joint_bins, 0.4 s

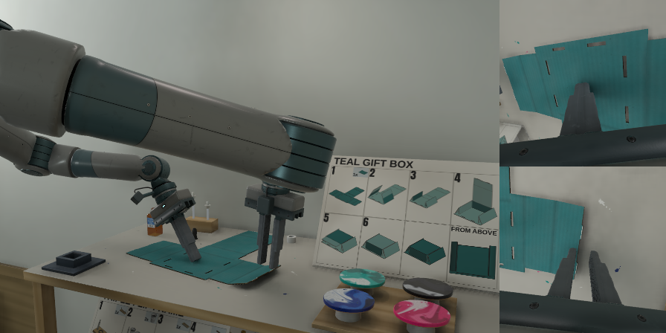R joints 70 32 -82 85 -101 82 -138, 657 -162 53, -2 12 -99, 17 -98 -12, 22. L joints 56 36 -74 94 78 -57 60, 617 66 16, 10 -54 -84, -14 82 -55, 0. Torso joints 749. Base. Camera -81 -884 421, 68 72 -15, 73 -69 -1

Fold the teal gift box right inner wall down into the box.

128 128 128 128 128 127 128 44 128 128 128 128 128 128 128 1 128 128 128 128
